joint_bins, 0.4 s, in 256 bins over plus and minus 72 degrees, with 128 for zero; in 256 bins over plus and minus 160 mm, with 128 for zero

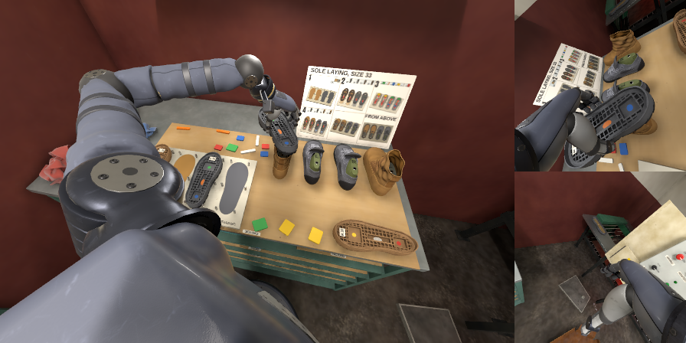R joints 74 91 -49 127 73 -91 57, 423 -421 364, 0 0 -100, 91 -42 0, 96, tips 15 -12 123, 21 106 124, 4 106 125, -13 107 122, -28 104 102. L joints 63 79 -64 113 77 -55 6, 510 345 221, 4 8 -100, -88 47 0, 72, tips 14 -5 125, 21 -90 126, 4 -93 126, -12 -92 122, -27 -85 110. Torso joints 799. Base. Head 45 53. Camera 103 53 642, 42 42 -80, 70 -71 0

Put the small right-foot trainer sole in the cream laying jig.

128 128 128 128 128 128 128 255 128 128 128 128 128 128 128 128 128 128 128 128 128 128 128 119 161 126 142 166 144 76 152 129 129 128 128 128 128 128 128 128 128 128 128 128 128 128 128 128 128 128 128 128
